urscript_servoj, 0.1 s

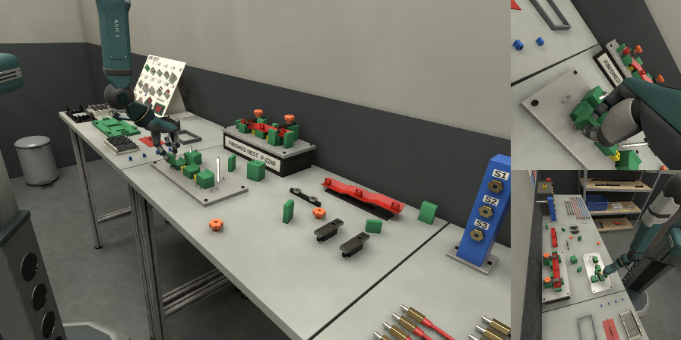R joints 66 60 124 -44 -15, 253 -411 49, -11 -14 -98, 60 -80 5, 2, tips 15 34 124, 16 57 125, 7 45 62. Torso joints 855. Base. Camera -729 -553 445, 90 -12 -42, -12 -99 3
servoj([1.1437, 1.0388, 2.1615, -0.7756, -0.2673])
rq_move(250)
set_thumb([0.015, 0.034, 0.124])
set_index([0.016, 0.057, 0.125])
set_middle([0.007, 0.045, 0.062])
set_torso([0.855])
set_base([0.000, 0.000, 0.0000])

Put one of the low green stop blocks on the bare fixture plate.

servoj([1.1404, 1.0464, 2.1519, -0.7746, -0.2650])
rq_move(255)
set_thumb([0.016, 0.045, 0.120])
set_index([0.018, 0.046, 0.121])
set_base([0.000, 0.000, 0.0001])
